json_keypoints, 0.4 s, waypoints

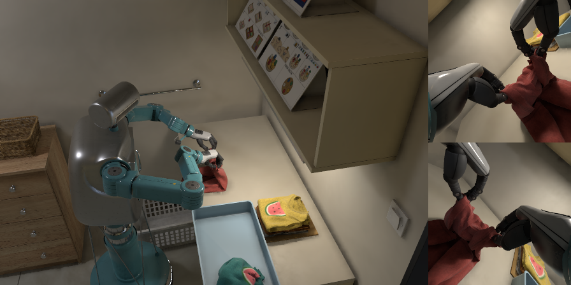R 520 -4 153, 33 11 -94, 89 28 35, 0, tips 16 43 122, 21 57 124, 4 56 124. L 521 126 152, 34 -9 -94, -90 25 -35, 2, tips 16 -40 123, 21 -58 125, 4 -57 124. Base. Camera 259 -1431 1378, 14 79 -60, 98 -20 -3
{"right": {"points": [480.2, -17.7, 265.3, 511.2, -7.3, 149.4, 529.0, -1.6, 156.4], "thumb": [15.7, 42.6, 121.9], "index": [20.9, 56.8, 124.4], "middle": [4.0, 55.6, 123.7]}, "left": {"points": [480.1, 136.5, 264.1, 510.6, 128.6, 147.7, 530.8, 123.1, 155.5], "thumb": [16.5, -40.3, 123.0], "index": [21.4, -58.0, 125.2], "middle": [4.5, -57.1, 124.4]}, "base": [0.0, 0.0, 0.000]}

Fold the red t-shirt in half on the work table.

{"right": {"points": [432.0, -29.0, 240.2, 480.7, -9.3, 131.9, 496.7, -2.9, 142.1], "thumb": [16.9, 52.4, 118.0], "index": [20.3, 48.1, 121.3], "middle": [4.1, 54.5, 123.3]}, "left": {"points": [428.9, 151.0, 239.7, 479.0, 134.5, 131.5, 495.3, 129.2, 141.7], "thumb": [16.4, -52.8, 118.1], "index": [20.5, -47.0, 121.1], "middle": [3.9, -53.8, 123.2]}}
